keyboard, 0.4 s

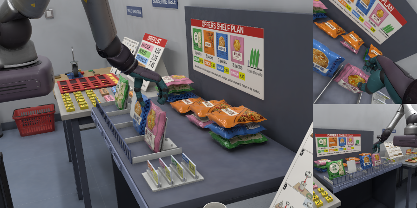R -47 364 1206, 4 100 2, 95 -4 31, 43, tips 15 18 124, 20 76 125, 4 76 125, -12 76 122, -27 77 109. Base. Camera 527, -3 30 95, 100 8 0

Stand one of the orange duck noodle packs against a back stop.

> r25 x1 index 1 -1 0
